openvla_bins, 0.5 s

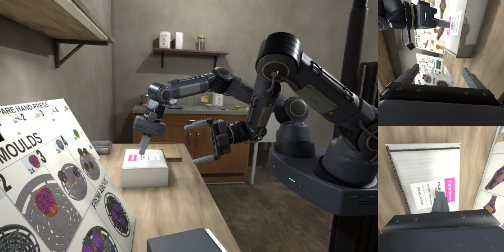R -173 93 908, -31 95 11, -93 -27 -24, 0. L 10 62 812, -96 24 -15, 21 95 21, 110. Base. Camera 346, 3 -98 -17

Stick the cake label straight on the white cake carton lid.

129 137 129 128 128 128 1 136 128 102 128 128 128 254 128 128 128
